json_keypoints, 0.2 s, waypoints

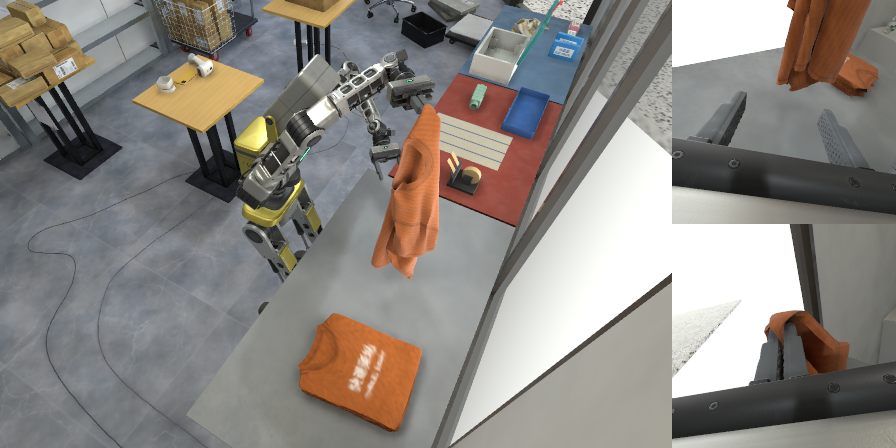R 505 -66 756, 70 -71 0, -71 -70 0, 3. L 381 185 255, 62 -73 -30, -76 -65 0, 77. Base. Camera 653 -903 1391, -25 55 -80, 90 43 1
{"right": {"points": [420.7, 19.4, 756.1, 513.4, -57.8, 755.7, 496.8, -74.2, 755.7]}, "left": {"points": [306.5, 272.4, 290.8, 343.8, 153.9, 254.8, 417.5, 216.7, 254.7]}, "base": [0.0, 0.0, 0.000]}

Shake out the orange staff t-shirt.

{"right": {"points": [420.6, 19.2, 756.3, 513.8, -57.4, 756.1, 496.1, -74.8, 756.1]}, "left": {"points": [306.4, 272.4, 290.9, 343.7, 153.9, 254.9, 417.4, 216.6, 254.7]}, "base": [-0.1, 0.0, 0.000]}
